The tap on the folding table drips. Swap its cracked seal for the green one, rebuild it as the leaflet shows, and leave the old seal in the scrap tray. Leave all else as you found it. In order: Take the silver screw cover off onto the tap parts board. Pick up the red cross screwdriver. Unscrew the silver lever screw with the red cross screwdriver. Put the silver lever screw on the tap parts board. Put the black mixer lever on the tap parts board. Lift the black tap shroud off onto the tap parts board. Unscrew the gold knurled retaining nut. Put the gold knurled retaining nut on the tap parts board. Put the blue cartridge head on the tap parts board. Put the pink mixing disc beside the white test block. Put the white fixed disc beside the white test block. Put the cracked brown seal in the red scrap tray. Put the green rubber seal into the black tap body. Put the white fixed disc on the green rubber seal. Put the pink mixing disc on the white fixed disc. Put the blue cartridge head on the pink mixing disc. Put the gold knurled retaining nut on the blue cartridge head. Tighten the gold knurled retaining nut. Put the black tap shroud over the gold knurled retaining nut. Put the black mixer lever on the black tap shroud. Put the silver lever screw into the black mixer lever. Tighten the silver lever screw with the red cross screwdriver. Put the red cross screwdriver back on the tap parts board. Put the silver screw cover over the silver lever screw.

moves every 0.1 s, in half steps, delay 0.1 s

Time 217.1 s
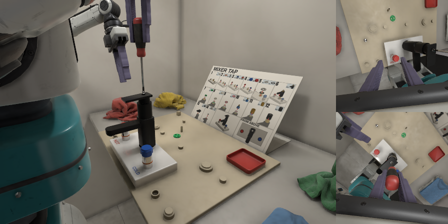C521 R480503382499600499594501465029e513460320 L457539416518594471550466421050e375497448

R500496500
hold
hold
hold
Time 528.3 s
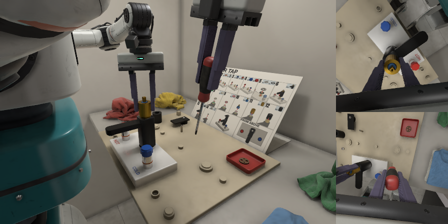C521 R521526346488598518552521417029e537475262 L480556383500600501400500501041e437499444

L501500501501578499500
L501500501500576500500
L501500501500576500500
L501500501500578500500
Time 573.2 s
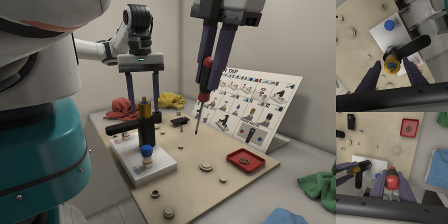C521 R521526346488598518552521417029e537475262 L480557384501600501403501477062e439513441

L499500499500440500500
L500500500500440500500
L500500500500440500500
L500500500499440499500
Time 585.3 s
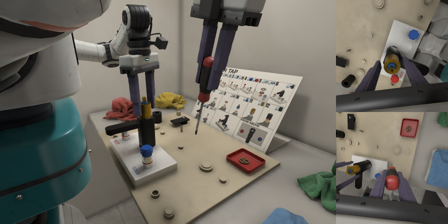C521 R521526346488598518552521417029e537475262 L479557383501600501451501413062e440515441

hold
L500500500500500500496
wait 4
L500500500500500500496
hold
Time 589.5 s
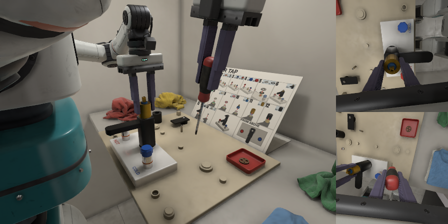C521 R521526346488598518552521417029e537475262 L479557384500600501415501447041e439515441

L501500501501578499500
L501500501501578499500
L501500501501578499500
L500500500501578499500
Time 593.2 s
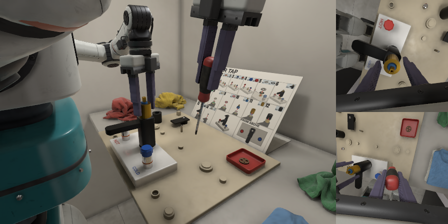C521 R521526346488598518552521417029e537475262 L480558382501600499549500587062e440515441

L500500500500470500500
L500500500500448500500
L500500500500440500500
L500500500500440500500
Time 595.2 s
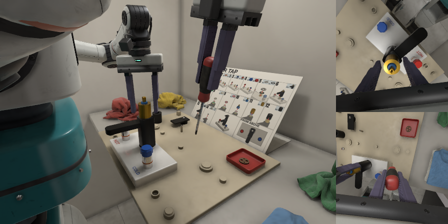C521 R521526346488598518552521417029e537475262 L480557383502600501400502501062e440516441

L500500503500440500500
L500500503500440500500
L500500500500440500500
L500500500500440500500
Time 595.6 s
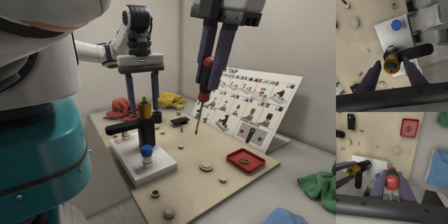C521 R521526346488598518552521417029e537475262 L479558384501600501410501456062e440516441

L500500500500440500500
L500500500500440500500
L500500500499448499500
L499500499499470499500
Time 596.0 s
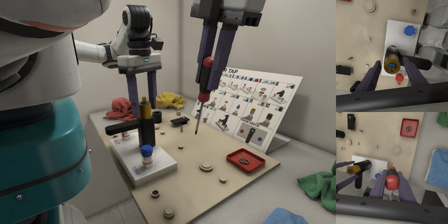C521 R521526346488598518552521417029e537475262 L479558384501600502440502420062e440516440

hold
hold
hold
hold
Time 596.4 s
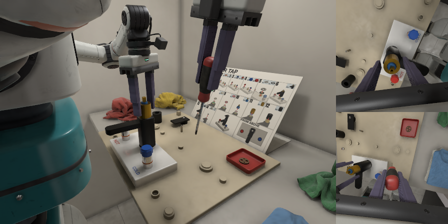C521 R521526346488598518552521417029e537475262 L479558383501600501451501413062e440516440

hold
hold
L500500500500500500496
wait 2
L500500500500500500496
hold
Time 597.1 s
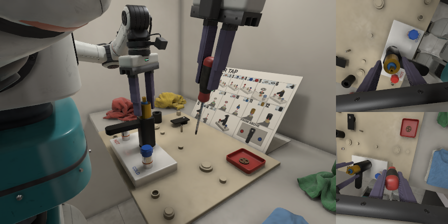C521 R521526346488598518552521417029e537475262 L479558383501600501451501413058e440516440

L500500500500500500496
hold
L500500500500500500496
hold
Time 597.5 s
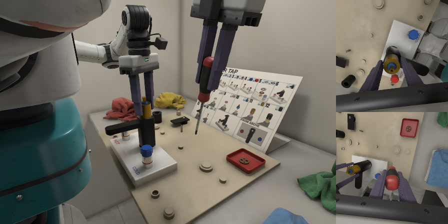C521 R521526346488598518552521417029e537475262 L479558383501600501451501413050e440516440

L500500500500500500496
hold
L500500500500500500496
hold
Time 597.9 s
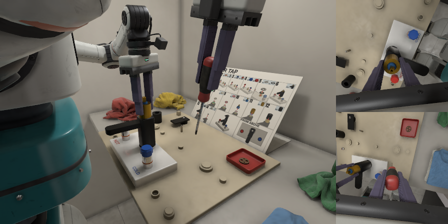C521 R521526346488598518552521417029e537475262 L479558383501600501451501413042e440516440

L500500500500500500496
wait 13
L500500500499500501500
hold
hold
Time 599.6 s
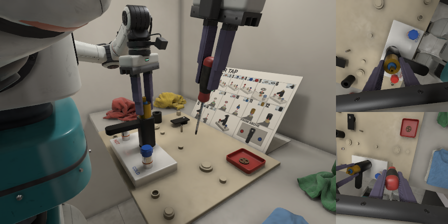C521 R521526346488598518552521417029e537475262 L479558383500600500451500413041e440516440

hold
hold
L500500500500510500500
L500500500501540501500
L500500500501566501500
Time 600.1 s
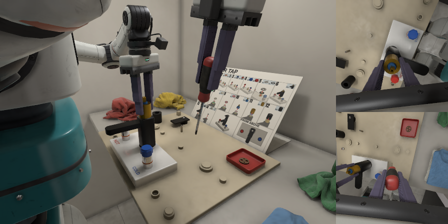C521 R521526346488598518552521417029e537475262 L479558383500600500448500414041e440516441

L500500500501576499500
L500500500501578499500
L503500500500578500500
L501500499501578499500
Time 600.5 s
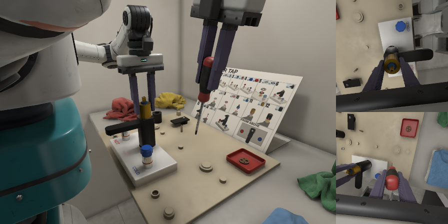C521 R521526346488598518552521417029e537475262 L479558384500600501411501454041e440516440

L501500499501578499500
L500500500501578499500
L500500500501578499500
L500500500501578499500
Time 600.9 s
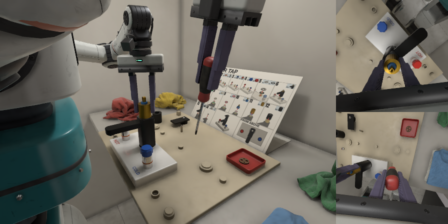C521 R521526346488598518552521417029e537475262 L480558384501600501401501512041e440516440

L500500500500578500500
L500500500500578500500
L500500500501578499500
L500500500500578500500
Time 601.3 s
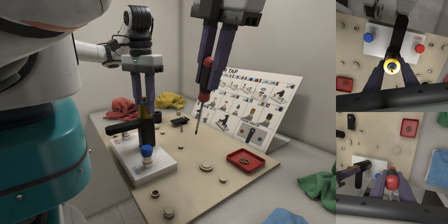C521 R521526346488598518552521417029e537475262 L480558383501600500425500566041e440516441

L500500500500578500500
L500500500500578500500
L500500500500578500500
L500500500500578500500
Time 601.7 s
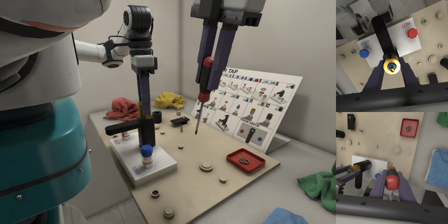C521 R521526346488598518552521417029e537475262 L481558383501600500475500597041e440516441

L500500500500578500500
L500500500501578499500
L500500500501568499500
L500500500500538500500
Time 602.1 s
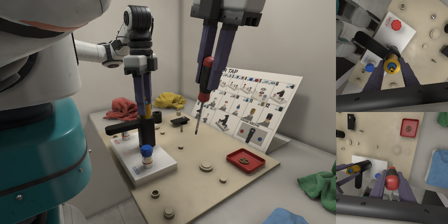C521 R521526346488598518552521417029e537475262 L481558382501600500534500594041e440515441

hold
hold
L500500500500500500521
hold
hold
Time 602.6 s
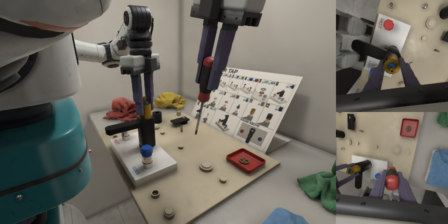C521 R521526346488598518552521417029e537475262 L481558382501600499550500587041e440515441

hold
hold
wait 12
L500500500500492500500
L500500500500470500500
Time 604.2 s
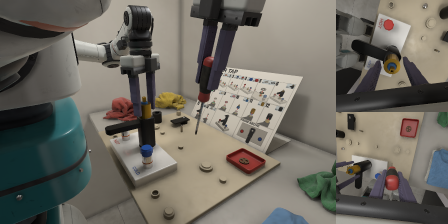C521 R521526346488598518552521417029e537475262 L481558382501600499550500587062e440515441

L500500500500448500500
L500500500500440500500
L499500501500440500500
L497500500500440500500
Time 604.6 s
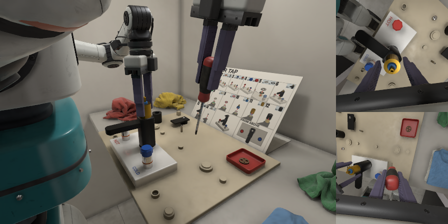C521 R521526346488598518552521417029e537475262 L481558382501600500518500598062e440516441

L499500499500440500500
L500500500499440499500
L501500501499440499500
L500500500500440500500
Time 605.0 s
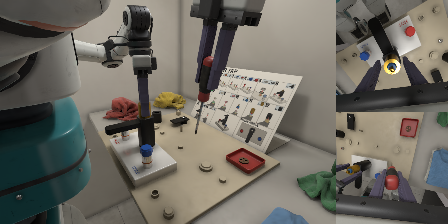C521 R521526346488598518552521417029e537475262 L481558383502600500472501596062e439516441

L500500500499440501500
L500500500499440501500
L500500500500440500500
L500500500500440500500
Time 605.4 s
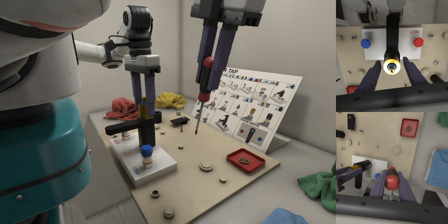C521 R521526346488598518552521417029e537475262 L480558383502600500432501573062e439516441

L500500500500440500500
L500500500500440500500
L500500500500440500500
L500500500500440500500
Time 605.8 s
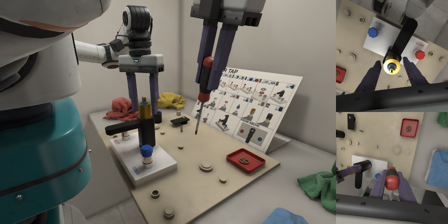C521 R521526346488598518552521417029e537475262 L480558384502600501406501535062e440516441

L500500500500440500500
L500500500499440501500
L500500500499440501500
L499500499500440500500
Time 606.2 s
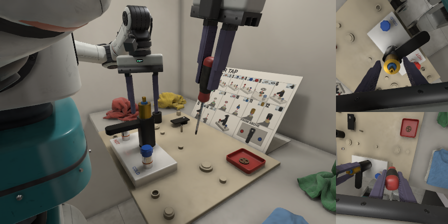C521 R521526346488598518552521417029e537475262 L480558384501600501401501489062e440517440

L499500499500440500500
L500500500500440500500
L500500500500440500500
L500500500499440499500
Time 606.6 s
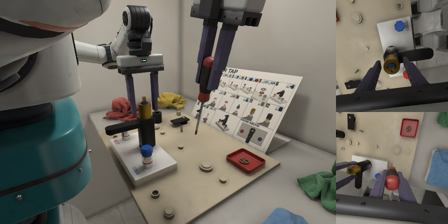C521 R521526346488598518552521417029e537475262 L479558383501600501416501446062e440517440

L500500500499440499500
L500500500500448500500
L500500500499472501500
L500500500499492501500
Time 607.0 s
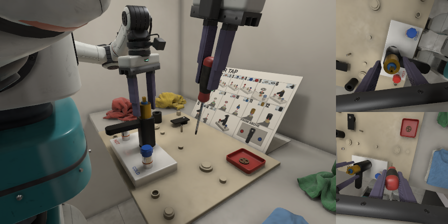C521 R521526346488598518552521417029e537475262 L479558383501600501447501415062e440517440

L500500500
hold
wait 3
L501500501501500499496
hold
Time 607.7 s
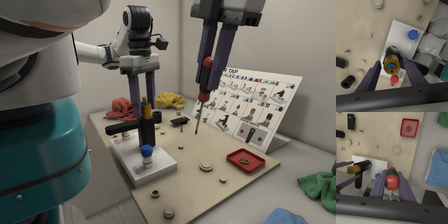C521 R521526346488598518552521417029e537475262 L479558383500600500450500413062e440517440

L500500500500500500500
hold
L500500500500500500496
hold
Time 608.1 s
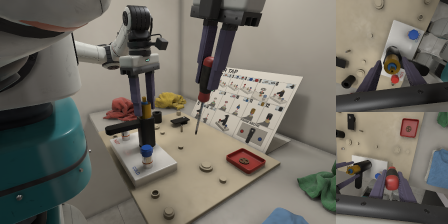C521 R521526346488598518552521417029e537475262 L479558383501600501450501413058e440517440

L500500500500500500496
hold
L500500500500500500496
hold
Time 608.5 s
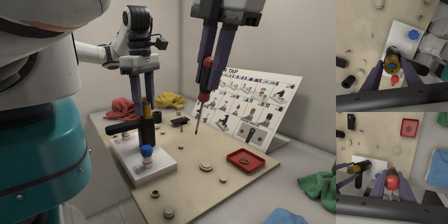C521 R521526346488598518552521417029e537475262 L479558383501600501450501413050e440517440

L500500500500500500496
hold
L500500500500500500496
hold
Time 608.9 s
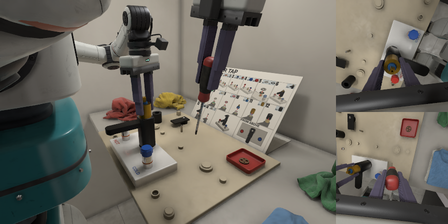C521 R521526346488598518552521417029e537475262 L479558383501600501450501413042e440517440

L500500500500500500496
hold
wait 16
L500500500500510500500
L500500500500540500500
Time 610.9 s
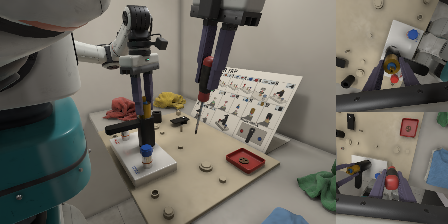C521 R521526346488598518552521417029e537475262 L479558383501600501449501414041e440517440

L500500500500566500500
L500500500500576500500
L500500500501578499500
L500500500501578499500
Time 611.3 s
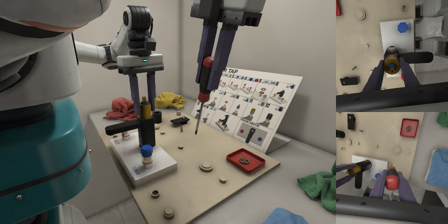C521 R521526346488598518552521417029e537475262 L479558383501600500415501448041e440517440

L500500500501578499500
L500500500501578499500
L500500500501578499500
L500500500501578499500
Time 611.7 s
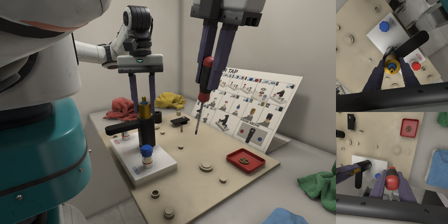C521 R521526346488598518552521417029e537475262 L480558383501600500400501505041e440517440

L500500500501578499500
L500500500501578499500
L500500500501576499500
L500500500501576499500
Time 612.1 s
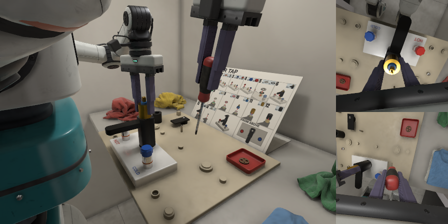C521 R521526346488598518552521417029e537475262 L480558383501600500420501560041e440516440

L500500500500578500500
L500500500500580500500
L500500500500580500506
L500500500499580499500
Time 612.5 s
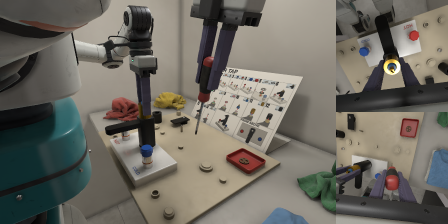C521 R521526346488598518552521417029e537475262 L481558383501600500467500595041e440516440

L500500500500574500500
L500500500500552500500
L500500500500534500500
L500500500500528500500
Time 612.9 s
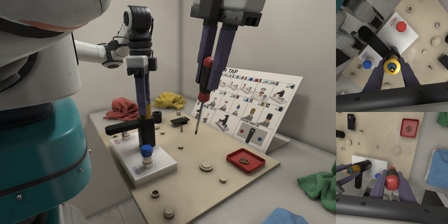C521 R521526346488598518552521417029e537475262 L481558382501600500513500599041e440516440

L500500500499528499500
L500500500500526500500
L499500501500526500500
L499500501500528500500
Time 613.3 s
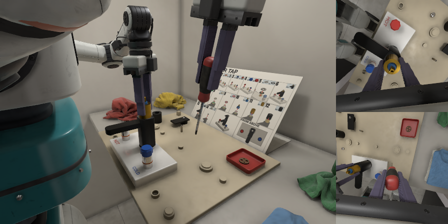C521 R521526346488598518552521417029e537475262 L481558382501600500533500594041e440516441

L500500500500526500500
L500500500500522500506
L500500500500514500500
hold
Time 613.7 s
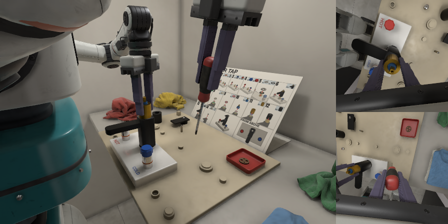C521 R521526346488598518552521417029e537475262 L480558382501600499548500588041e440516441

hold
hold
hold
L500500500500500500522
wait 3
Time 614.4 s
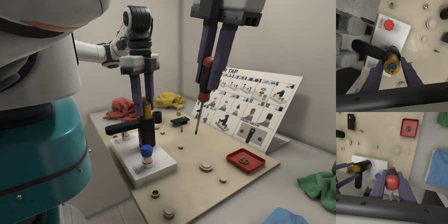C521 R521526346488598518552521417029e537475262 L480558382501600499549500587059e439516441

hold
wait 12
L500500500500492500500
L500500500500470500500
L500500500500448500500
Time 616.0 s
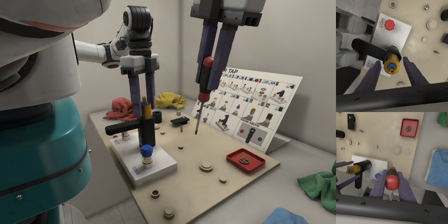C521 R521526346488598518552521417029e537475262 L481558382501600499544500590062e440516441

L500500500500440500500
L500500500500440500500
L500500500500440500500
L500500500500448500500
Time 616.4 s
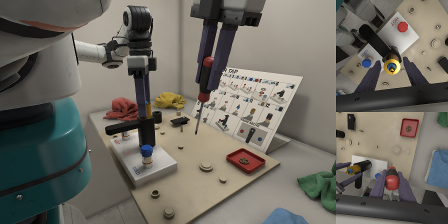C521 R521526346488598518552521417029e537475262 L481558382502600500500500600062e440516441

L500500500500472500500
L500500500500492500500
hold
hold
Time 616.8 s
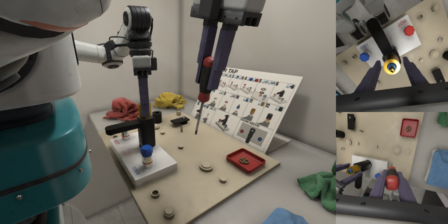C521 R521526346488598518552521417029e537475262 L481558383502600500481500598062e440516440

L499500499
hold
hold
L500500500500500500460
L500500500500500500460
L500500500500500500460
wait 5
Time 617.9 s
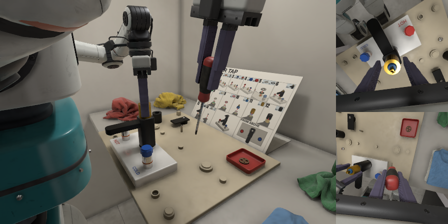C521 R521526346488598518552521417029e537475262 L481558382502600500481500598062e440516440

L500500500500500500460
L501500499499500499490
L501500499500500500490
L501500499500500500490
